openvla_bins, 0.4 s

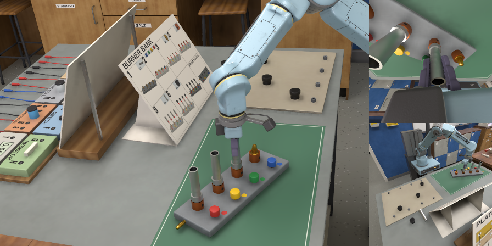R 130 71 1306, 11 85 52, 5 -52 85, 21. Base. Camera 860, -11 -85 -52

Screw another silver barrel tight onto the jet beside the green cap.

126 128 129 135 178 159 43 128 128 128
